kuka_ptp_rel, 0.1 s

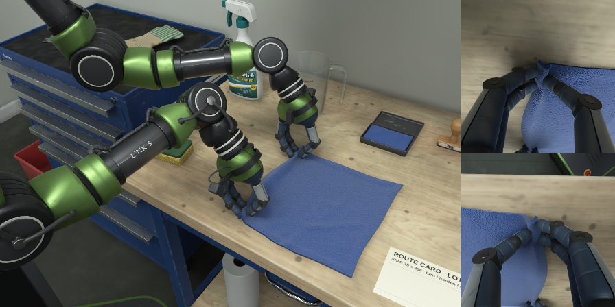R joints -35 5 92 -39 -85 -107, 477 -29 918, 1 0 -100, -78 63 -1, 7, tips 0 -18 145, 12 6 147, -12 7 147. L joints -6 19 74 28 -62 135, 630 119 918, 1 -1 -100, 72 -70 1, 6, tips 0 16 146, 12 -7 147, -12 -7 147. Torso joints 764. Camera 409 -573 1520, 7 76 -64, 99 -15 -7

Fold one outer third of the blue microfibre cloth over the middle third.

R: GRIP(2.7)
R: SET_thumb({thumb_x 0.0, thumb_y 1.4, thumb_z 0.1})
L: PTP_REL {A1 0.00, A2 -0.04, A3 0.10, A4 -0.02, A5 -0.06, A6 0.03}
L: GRIP(2.6)
L: SET_index({index_x 0.0, index_y 1.3, index_z -0.3})
L: SET_middle({middle_x 0.0, middle_y 1.4, middle_z -0.3})
